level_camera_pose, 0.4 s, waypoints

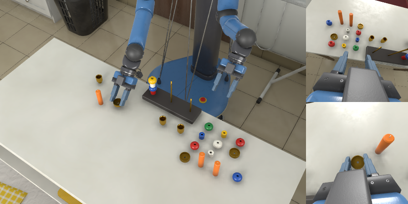R -203 1183 956, -37 71 -60, -85 0 52, 41. L 229 1069 899, -40 71 -58, -82 0 57, 54. Camera 1217, -3 78 62, 100 4 0
R449796489463571440415500552041 L557767475460571442418500557054

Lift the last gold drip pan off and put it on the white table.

R449798489463571440415500552038 L557767475460571441417500556054
